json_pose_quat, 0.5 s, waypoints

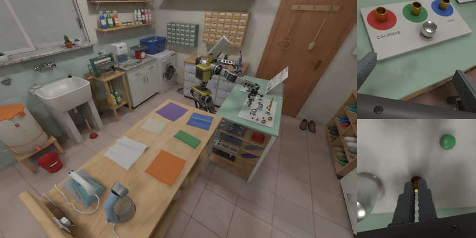R 116 -612 892, 0 0 -100, -85 -53 0, 7. L 519 -142 952, -11 -77 -63, -99 14 0, 110. Base. Camera -1332 -1322 1797, 44 64 -63, 83 -56 1
{"right": {"position": [0.116, -0.612, 0.892], "rotation": [0.000, -0.875, 0.483, 0.000], "gripper": 0.007}, "left": {"position": [0.519, -0.142, 0.952], "rotation": [0.325, 0.590, -0.683, 0.281], "gripper": 0.110}, "base": [0.000, 0.000, 0.000]}

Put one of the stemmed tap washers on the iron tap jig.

{"right": {"position": [0.139, -0.597, 0.958], "rotation": [-0.001, -0.889, 0.458, 0.000], "gripper": 0.004}}
